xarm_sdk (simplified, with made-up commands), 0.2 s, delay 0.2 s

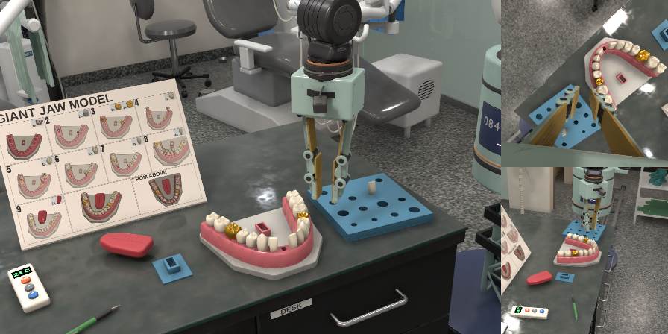R 698 105 118, 2 1 -100, 64 -77 1, 29. Base. Camera 1235 996 689, -35 -83 -45, -91 42 -6
arm.set_servo_cartesian([698.4, 105.5, 118.4, 179.5, -1.1, 40.0])
arm.set_gripper_position(140)
base.move(0.0, 0.0, 0.0)

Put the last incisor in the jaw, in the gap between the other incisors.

arm.set_servo_cartesian([604.3, 61.7, 116.6, 179.9, 0.2, 62.9])
base.move(0.1, 0.0, 0.0)
